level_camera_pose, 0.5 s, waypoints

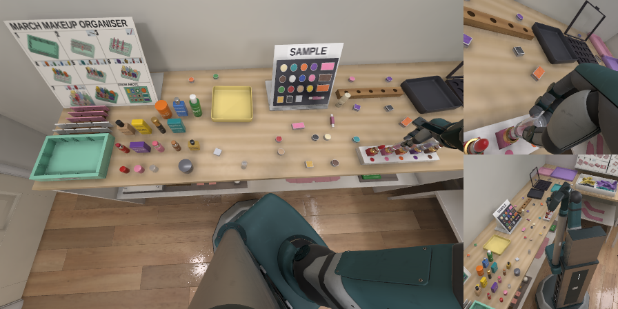R 584 488 238, 0 100 0, 75 -1 66, 13, tips 15 32 124, 21 60 125, 3 60 125. Base. Head 52 69. Camera 606, 0 93 36, 100 0 0
R646622309500600500575499566013t500500500i500500500m500500500 B500500500 E500500

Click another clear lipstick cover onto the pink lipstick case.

R646623310501600500575499566000t502521492i499486495m501493497 E503500
